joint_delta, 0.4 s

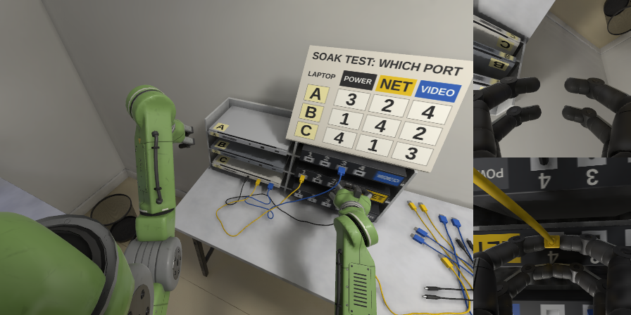R joints -13 -5 32 93 -1 -64 -55, 680 -122 955, 92 -5 -38, 6 100 1, 10, tips 18 -12 130, 18 14 130, -18 5 130, -18 -5 130. L joints 27 -17 96 65 46 -135 -34, 502 437 1099, 50 35 -79, -58 82 0, 25, tips 19 20 130, 18 -21 130, -18 -20 130, -18 20 131. Torso joints 643. Base. Head 25 41. Camera 108 37 1498, 68 31 -66, 42 -91 0

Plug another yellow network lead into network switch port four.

R495495427502324720537491t500517489i499473480m500475479r500524480 L498503497498498501500501t500500501i500500500m500500501r500500500 B500500500
